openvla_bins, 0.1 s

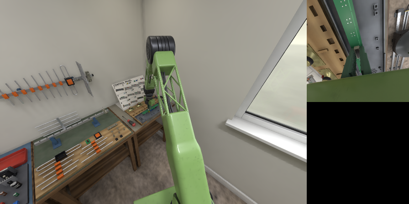R -41 81 1075, 0 83 56, 71 39 -58, 12. Base. Camera 701, 0 -83 -56

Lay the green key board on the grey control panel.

128 129 128 128 128 128 20 128 128 128
